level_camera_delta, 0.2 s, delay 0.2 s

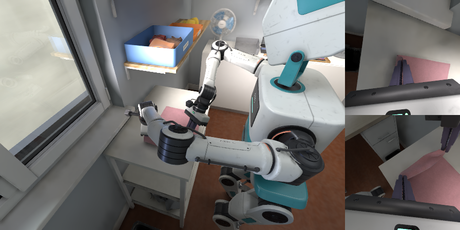R 47 660 559, -38 87 -32, -47 12 87, 3. L -154 679 623, -15 93 34, 2 -34 94, 5. Base. Camera 1545, -2 66 75, 100 2 0

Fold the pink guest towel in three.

R489509472506501499498 L492504477497529512499 B500500500
